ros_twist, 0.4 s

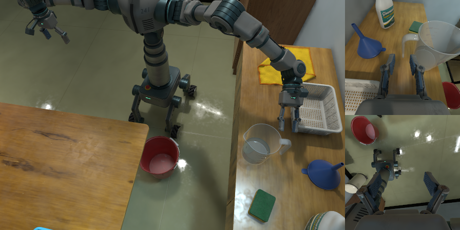R 394 -279 1027, 0 0 -100, 0 -100 0, 96. L 469 786 950, 86 19 -47, 22 -98 0, 36. Base. Camera 965 563 1712, -46 -23 -86, -36 93 -6

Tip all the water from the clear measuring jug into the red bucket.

right_twist: {linear: {x: 0.000, y: 0.000, z: 0.000}, angular: {x: 0.00, y: 0.00, z: 0.00}}
right_gripper: {position: 0.096}
left_twist: {linear: {x: 0.124, y: 0.034, z: -0.069}, angular: {x: 0.00, y: 0.00, z: 0.03}}
left_gripper: {position: 0.036}
cmd_vel: {linear: {x: 0.000, y: 0.000}, angular: {z: 0.000}}
